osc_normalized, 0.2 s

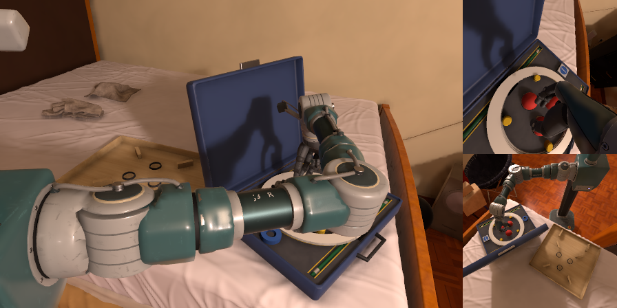R 444 -579 135, -23 30 -93, 56 -74 -38, 32, tips 15 23 124, 24 70 126, 6 70 126, -10 40 66, -21 39 60. Base. Camera -238 -263 648, 84 -13 -53, -13 -99 4

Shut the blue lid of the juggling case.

[0.000, 0.000, 0.000, 0.000, 0.000, 0.000, 0.36, 0.000, 0.000, 0.000, 0.000, 0.000, 0.000, 0.000, 0.000, 0.000, 0.000, 0.000, 0.000, 0.000, 0.000, 0.000, -0.008, -0.196, 0.059]
